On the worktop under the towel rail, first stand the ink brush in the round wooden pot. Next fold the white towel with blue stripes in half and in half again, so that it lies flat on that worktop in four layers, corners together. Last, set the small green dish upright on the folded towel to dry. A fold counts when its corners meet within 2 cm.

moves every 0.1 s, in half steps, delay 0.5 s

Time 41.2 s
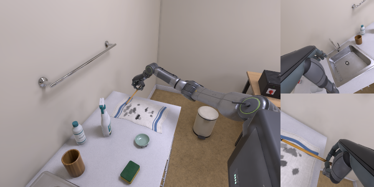C536 R491683513500600500414500552000t521545628i522565630m508554574r488551567l474549561e578639446 L463577227500600500594500465114t518513647i525376648m505376649r485375645l467377622e546523152

R517434424523470509500
R518426411526466511500
R518416399530460513500
R522410389531456514500
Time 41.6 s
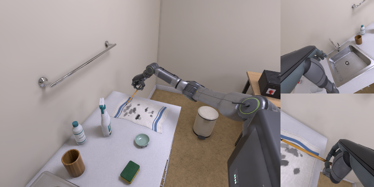C536 R492681511499600503413498549000t521545628i522565630m508554574r488551567l474549561e580640446 L463577227500600500594500465114t518513647i525376648m505376649r485375645l467377622e545523152

R520404384534454513500
R518404380534452513500
R508408374534452513500
R496416370534452513500
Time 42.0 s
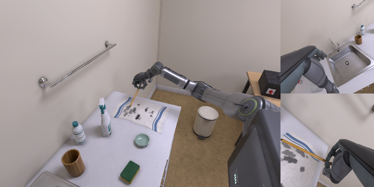C536 R494672501493599515407488535000t521545628i522565630m508554574r488551567l474549561e595643448 L464577227500600500593500465114t518513647i525376648m505376649r485375645l467377622e545523152

R479422364533454515500
R465428360531456514500
R453432356531456514500
R445436353532456512500
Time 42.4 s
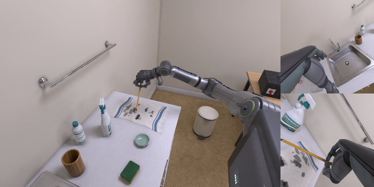C536 R497654480477591533403475501000t521545628i522565630m508554574r488551567l474549561e612638451 L464577227500600500594500465114t518513647i525376648m505376649r485375645l467377622e546522152

R442438351532456512500
R439438352532458512500
R440438350531458514500
R439438352531458514500
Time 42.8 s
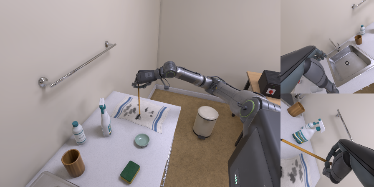C536 R492640457459581543409470470000t521545628i522565630m508554574r488551567l474549561e616635452 L464577227500600500594500465114t518513647i525376648m505376649r485375645l467377622e546522153

R441440353531458514500
R440440355532456512500
R435446359534456513500
R430454363534456513500
